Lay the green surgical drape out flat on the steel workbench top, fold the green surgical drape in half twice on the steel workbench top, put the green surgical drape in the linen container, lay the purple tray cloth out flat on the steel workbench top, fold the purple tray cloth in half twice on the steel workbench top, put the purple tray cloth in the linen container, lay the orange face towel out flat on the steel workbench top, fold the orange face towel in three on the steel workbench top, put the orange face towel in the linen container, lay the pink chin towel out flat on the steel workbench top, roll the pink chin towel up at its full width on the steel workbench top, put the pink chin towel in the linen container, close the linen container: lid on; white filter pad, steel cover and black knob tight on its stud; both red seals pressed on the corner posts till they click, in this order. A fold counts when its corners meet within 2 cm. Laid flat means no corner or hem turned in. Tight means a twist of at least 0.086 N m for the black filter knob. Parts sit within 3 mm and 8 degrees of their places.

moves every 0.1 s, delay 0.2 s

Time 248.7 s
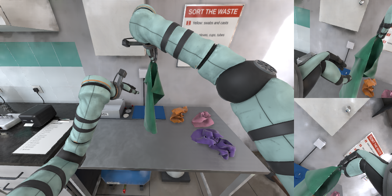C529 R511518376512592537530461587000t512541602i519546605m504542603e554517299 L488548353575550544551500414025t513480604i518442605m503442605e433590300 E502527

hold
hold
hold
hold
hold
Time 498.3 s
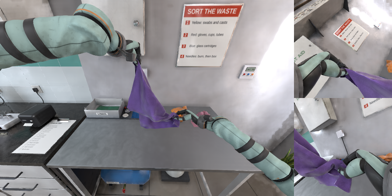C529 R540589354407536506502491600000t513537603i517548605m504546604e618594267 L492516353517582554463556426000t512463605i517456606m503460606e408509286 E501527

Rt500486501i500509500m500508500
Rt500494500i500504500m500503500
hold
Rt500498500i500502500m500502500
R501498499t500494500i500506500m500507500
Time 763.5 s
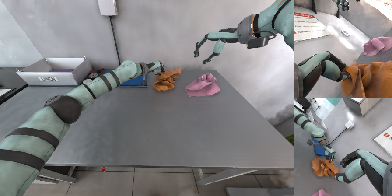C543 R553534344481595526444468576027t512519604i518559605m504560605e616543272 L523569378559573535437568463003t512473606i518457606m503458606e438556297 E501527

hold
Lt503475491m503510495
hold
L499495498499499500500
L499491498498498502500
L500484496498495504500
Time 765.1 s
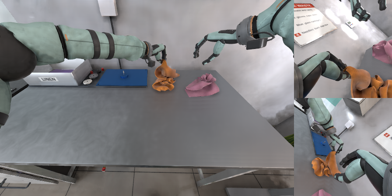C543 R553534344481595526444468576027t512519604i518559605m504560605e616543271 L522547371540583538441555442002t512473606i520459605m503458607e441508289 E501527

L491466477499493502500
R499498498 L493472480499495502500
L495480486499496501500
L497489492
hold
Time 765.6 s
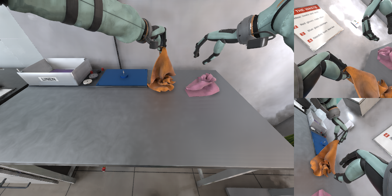C543 R553534344481595526444468576027t512519604i518559605m504560605e616543272 L517530361534585541447553434002t512473606i520459605m503458607e446487272 E501527

hold
hold
hold
L499498498
R499494498 L499494498
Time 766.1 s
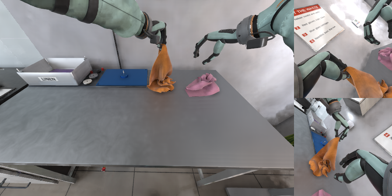C543 R553534344481595526444468576027t512519604i518559605m504560605e616543271 L517528359532585541448552433002t512473606i520459605m503458607e447484269 E501527

R499488497e498490498 L499488497e497497504
R499482497501500500500e498482495 L499482496e497491503
R499477496e497477494 L499476495501500500500e496488504
R499475496e495475495 L499475496e494490506
R498471498e494472496 L498472498e492491507
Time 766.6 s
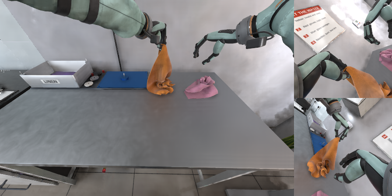C542 R553533346481594527444467576027t512519604i518559605m504560605e616542272 L517527361532585541448552433002t512473606i520459605m503458607e446486270 E501527

R498476500e494475497 L498476499e493493507
R499480500e495479497 L499480500e494494507
R499480500e495479496 L500480499e495493506
R499478499e495478496 L499479498e496492505
R499478498e495479497 L499479498e496494506
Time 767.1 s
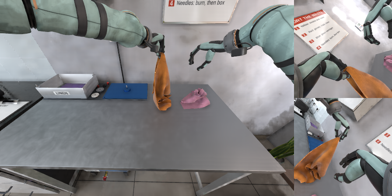C537 R553536355481594527444467576027t512519604i518559605m504560605e614542278 L517529370532585542448552433002t512473606i520459605m503458607e442494282 E501527

R499478498e495479497 L499479498e496495506
R499478500e495478497 L498479499e497495505
R499481500e495480498 L498481499e498496505
R499482499e495482498 L499482499e498496505
R499479499e495480498 L499480499e499496505
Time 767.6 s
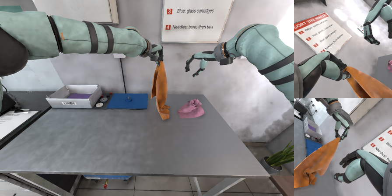C534 R553538362481594527444467576027t512519604i518559605m504560605e613544283 L517532377532585542448552433002t512473606i520459605m503458607e441503290 E501527

R499480499e495480498 L499480499e500495504
R498479499e494480499 L498480499e500496504
R499478499e494479499 L499479499e500496504
R499480499e495480499 L499480499e501496504
R499480500e495479499 L499480499e501496504
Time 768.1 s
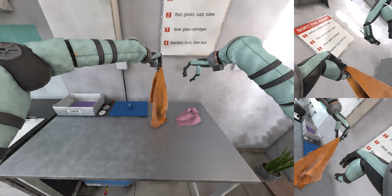C532 R554541368481594527444467576027t512519604i518559605m504560605e611546287 L518535383532585541448552433002t512473606i520459605m503458607e440512297 E501527

R499481500e495480499 L498482499e501497504
R498486499e496483499 L498486499e501499504
R498492499 L499492499e502505505
R499496500499500500500 L499497499e502510506
L499499499499500500500
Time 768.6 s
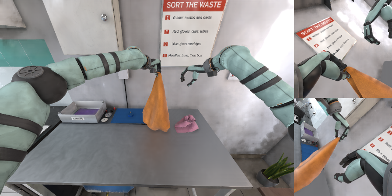C529 R554545374481594527444467576027t512519604i518559605m504560605e609548291 L517538389532585541448552433002t512473606i520459605m503458607e440522304 E501527

hold
L499497498
hold
hold
hold
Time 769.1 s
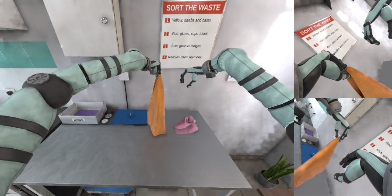C529 R554546375481595525444468576027t512519604i518559605m504560605e609548291 L518540390532586540448552432002t512473606i520459605m503458607e440525305 E501527

hold
hold
hold
hold
hold
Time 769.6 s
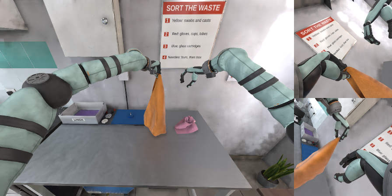C529 R554546375481595526444468576027t512519604i518559605m504560605e609548291 L518539390532586541448552432002t512473606i520459605m503458607e440525305 E501527

hold
hold
hold
hold
hold
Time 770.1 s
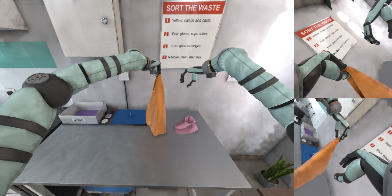C529 R554545375481595526444468576027t512519604i518559605m504560605e609548291 L518539390532586541448552432002t512473606i520459605m503458607e440525305 E501527

hold
hold
hold
hold
hold
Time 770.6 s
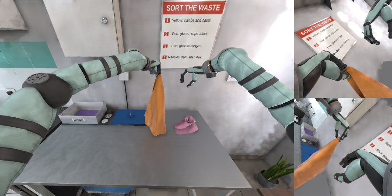C529 R554545375481595526444468576027t512519604i518559605m504560605e609548291 L518539390532586541448552432002t512473606i520459605m503458607e440525305 E501527

hold
hold
hold
hold
hold
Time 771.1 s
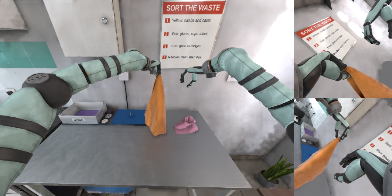C529 R554545375481595526444468576027t512519604i518559605m504560605e609548291 L518539390532586541448552432002t512473606i520459605m503458607e440525305 E501527

hold
hold
hold
hold
hold
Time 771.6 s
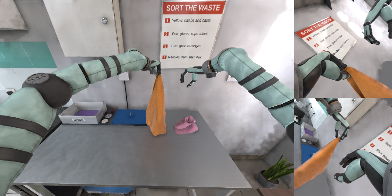C529 R554545375481595526444468576027t512519604i518559605m504560605e609548291 L518539390532586541448552432002t512473606i520459605m503458607e440525305 E501527

hold
hold
hold
hold
hold
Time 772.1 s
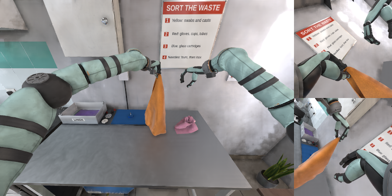C529 R554545375481595526444468576027t512519604i518559605m504560605e609548291 L518539390532586541448552432002t512473606i520459605m503458607e440525305 E501527

hold
hold
hold
hold
hold
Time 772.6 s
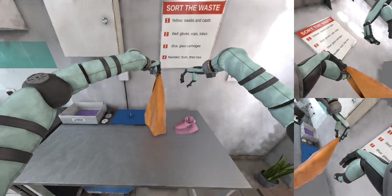C529 R554545375481595526444468576027t512519604i518559605m504560605e609548291 L518539390532586541448552432002t512473606i520459605m503458607e440525305 E501527

R502501497i500501500 L497492496501500499500
R505505494 L496484493502501499500
R508510491 L494474488502501499500
R510514489 L493468485502501498500
R511515488 L492467483503502497500
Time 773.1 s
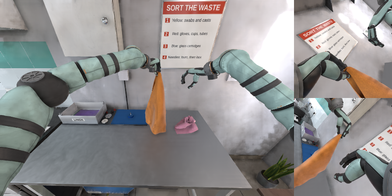C529 R556548373481595526444468576028t512519604i518560605m504560605e612550288 L516533387533584542448554434002t512473606i520459605m503458607e437522304 E501527

R511517489 L491469483503502497500
R509518489 L490474482503502498500
R508518489500500500500 L489478482503502498500
R506519488502497502500 L488483481502502498500
R505519488505494504500 L488487480501502498500e482493491
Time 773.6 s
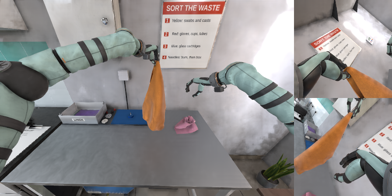C529 R562558368481595526444467576028t512519604i518560605m504560605e618555283 L513519380538580546448559439002t512473606i520459605m503458607e431517301 E501527

R505519487507491506500 L489488478502502498500
R505520487507490507500 L488489477502503499500
R504521488508490508500 L487492476501503499500
R503521488508490508500 L487494477501502499500
R501517491506492506500 L490496482500502499500
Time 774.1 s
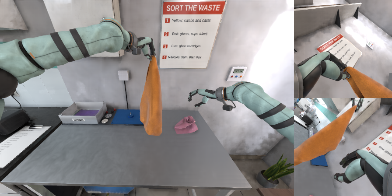C529 R565569362467589533438454564028t512519604i518560605m504560605e624567273 L507512369542577547448563443002t512473606i520459605m503457607e419513295 E501527

R500511494504495504500 L492498488500501499500
L495499493
R499500498
hold
L499498499500501500500
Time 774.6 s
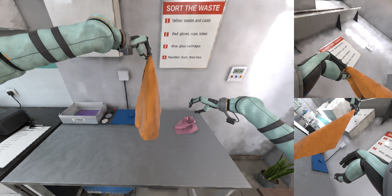C529 R565576359457582536437443553028t512519604i518560605m504560605e625579268 L503512363544576547448565445002t512472606i520458605m503457607e412513291 E501527

hold
L499499498
L499499498
hold
hold
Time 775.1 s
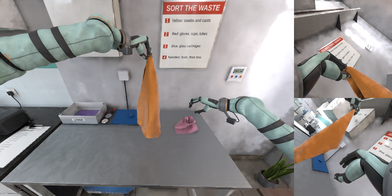C529 R565576359457583536437444553028t512519604i518560605m504560605e625579268 L503512363545576547447565445002t512472606i520458605m503457607e412513291 E501527

R498498499
L499499499
hold
hold
hold
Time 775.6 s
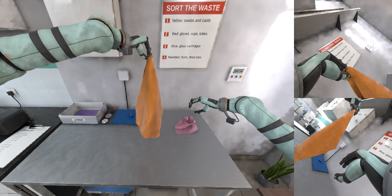C529 R565576359457583536437444553028t512519604i518560605m504560605e625579268 L503512363545576547447565445002t512472606i520458605m503457607e412513291 E501527

hold
B494500500
B480500500
B466500500
B459500500
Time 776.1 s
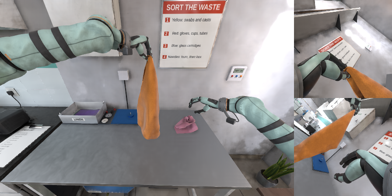C530 R565576358457583536437444553028t512519604i518560605m504560605e625578267 L503512362545577546447564445002t512472606i520458605m503457607e412513290 E501527

B462500500
B473500500
hold
hold
hold
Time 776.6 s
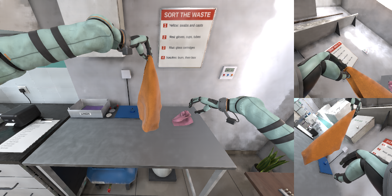C528 R565574360457582537437443552028t512519604i518560605m504560605e625579274 L503510363544576548447566446002t512472606i520458605m503457607e412514298 E501527

hold
hold
hold
hold
hold
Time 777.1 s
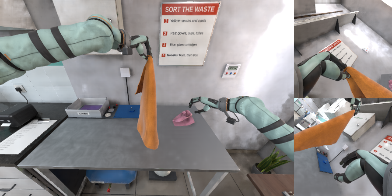C530 R565576358457583536437444553028t512519604i518560605m504560605e625578266 L503512362545576547447565445002t512472606i520458605m503457607e412513289 E501527

hold
L499501506
L499499500
hold
hold
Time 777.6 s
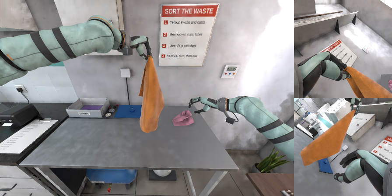C529 R565576359457583536437444553028t512519604i518560605m504560605e624579267 L503512363545576547447564445002t512472606i520458605m503457607e412513290 E501527

hold
hold
hold
hold
hold
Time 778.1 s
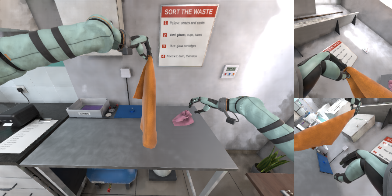C529 R565575359457583536437444553028t512519604i518560605m504560605e625579268 L503512363545576547447565445002t512472606i520458605m503457607e412513292 E501527

hold
hold
hold
hold
hold
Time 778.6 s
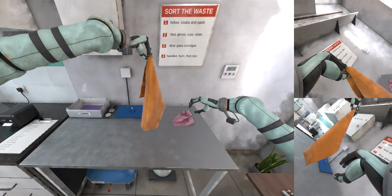C529 R565575359457583536437444553028t512519604i518560605m504560605e625579268 L503512363545576547447565445002t512472606i520458605m503457607e412513291 E501527

hold
hold
hold
hold
hold
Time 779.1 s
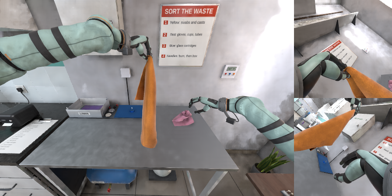C529 R565576359457583536437444553028t512519604i518560605m504560605e625579268 L503512363545576547447565445002t512472606i520458605m503457607e412513291 E501527

hold
hold
hold
hold
hold
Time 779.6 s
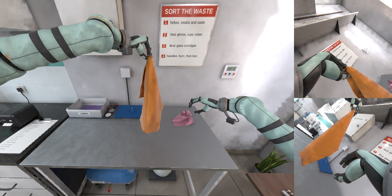C529 R565576359457583536437444553028t512519604i518560605m504560605e625579268 L503512363545576547447565445002t512472606i520458605m503457607e412513291 E501527

hold
hold
hold
hold
hold
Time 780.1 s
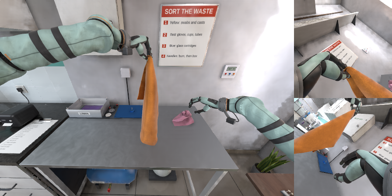C529 R565576359457583536437444553028t512519604i518560605m504560605e625579268 L503512363545576547447565445002t512472606i520458605m503457607e412513291 E501527

hold
hold
hold
hold
hold
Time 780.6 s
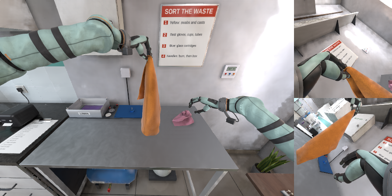C529 R565576359457583536437444553028t512519604i518560605m504560605e625579268 L503512363545576547447565445002t512472606i520458605m503457607e412513291 E501527

hold
hold
hold
hold
hold
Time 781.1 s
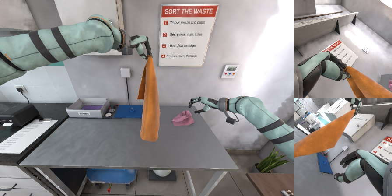C529 R565576359457583536437444553028t512519604i518560605m504560605e625579268 L503512363545576547447565445002t512472606i520458605m503457607e412513291 E501527

hold
hold
hold
hold
hold
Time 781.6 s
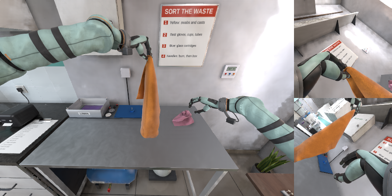C529 R565576359457583536437444553028t512519604i518560605m504560605e625579268 L503512363545576547447565445002t512472606i520458605m503457607e412513291 E501527

hold
hold
hold
hold
hold
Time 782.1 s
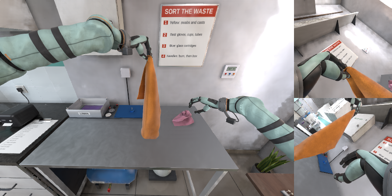C529 R565576359457583536437444553028t512519604i518560605m504560605e625579268 L503512363545576547447565445002t512472606i520458605m503457607e412513291 E501527

hold
hold
hold
hold
hold
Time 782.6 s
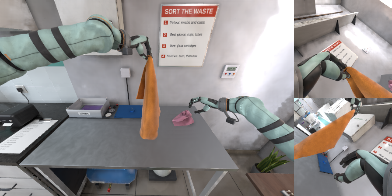C529 R565576359457583536437444553028t512519604i518560605m504560605e625579268 L503512363545576547447565445002t512472606i520458605m503457607e412513291 E501527

hold
hold
hold
hold
hold
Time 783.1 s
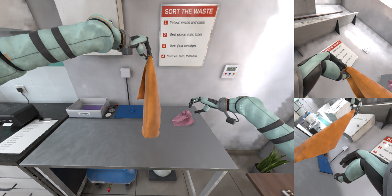C529 R565576359457583536437444553028t512519604i518560605m504560605e625579268 L503512363545576547447565445002t512472606i520458605m503457607e412513291 E501527

hold
hold
hold
hold
hold
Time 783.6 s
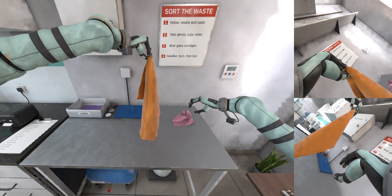C529 R565576359457583536437444553028t512519604i518560605m504560605e625579268 L503512363545576547447565445002t512472606i520458605m503457607e412513291 E501527

hold
hold
hold
hold
hold
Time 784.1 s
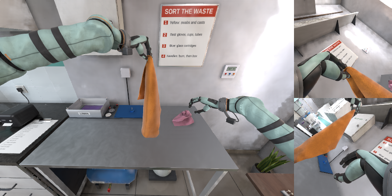C529 R565576359457583536437444553028t512519604i518560605m504560605e625579268 L503512363545576547447565445002t512472606i520458605m503457607e412513291 E501527

hold
hold
hold
hold
hold
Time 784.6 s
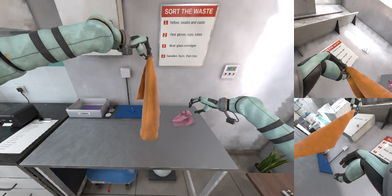C529 R565576359457583536437444553028t512519604i518560605m504560605e625579268 L503512363545576547447565445002t512472606i520458605m503457607e412513291 E501527

hold
hold
hold
hold
hold
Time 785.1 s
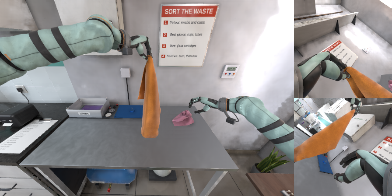C529 R565576359457583536437444553028t512519604i518560605m504560605e625579268 L503512363545576547447565445002t512472606i520458605m503457607e412513291 E501527

hold
hold
hold
hold
hold
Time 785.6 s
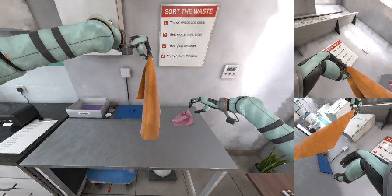C529 R565576359457583536437444553028t512519604i518560605m504560605e625579268 L503512363545576547447565445002t512472606i520458605m503457607e412513291 E501527

hold
hold
hold
hold
hold
